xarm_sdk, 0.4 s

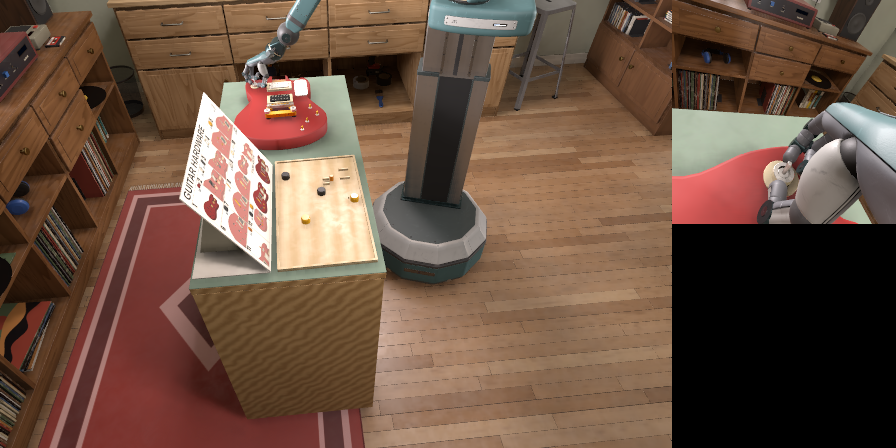R 178 -706 902, 32 -11 -94, -29 -96 1, 12, tips 17 27 106, 18 64 106, 7 43 72. Base. Camera 1562 -25 1728, -67 -19 -72, -25 97 -2
arm.set_servo_cartesian([178.2, -705.9, 902.4, 179.3, -19.8, -16.6])
arm.set_gripper_position(103)
arm.move_thumb(17.0, 27.2, 105.6)
arm.move_index(17.8, 64.2, 106.4)
arm.move_middle(6.6, 43.4, 71.7)
base.move(0.0, 0.0, 0.0)

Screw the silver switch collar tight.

arm.set_servo_cartesian([173.1, -705.6, 902.8, 179.9, 2.4, 11.3])
arm.set_gripper_position(126)
arm.move_thumb(17.0, 25.9, 106.9)
arm.move_index(17.4, 67.3, 108.1)
arm.move_middle(6.3, 43.3, 73.6)
base.move(0.1, 0.0, 0.0)
